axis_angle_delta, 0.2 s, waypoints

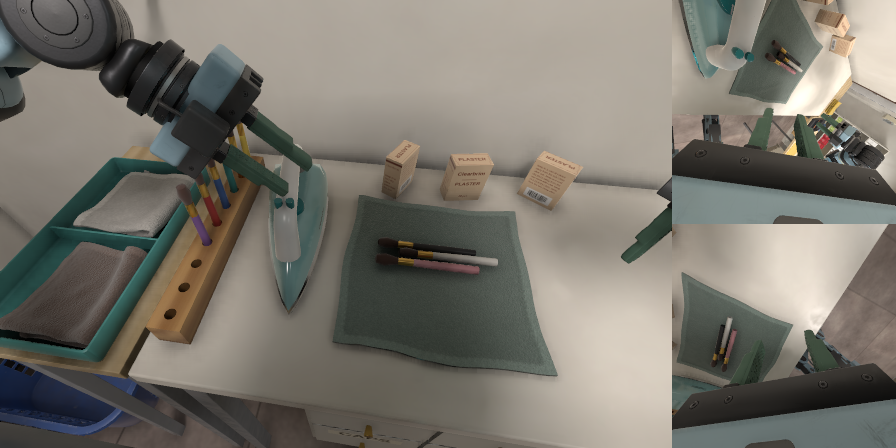R 420 -285 1011, 0 0 -100, -79 -62 0, 56. L 467 104 1053, 7 -73 -69, 31 -64 71, 31. Base. Head 9 49. Camera 201 12 1281, 65 10 -75, 15 -99 0

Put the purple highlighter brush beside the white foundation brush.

left position: 0.2 3.1 -0.1; rotation: -0.27 0.69 0.67 9.4
base: 0.0 0.0 0.0
head: 0.2 0.0
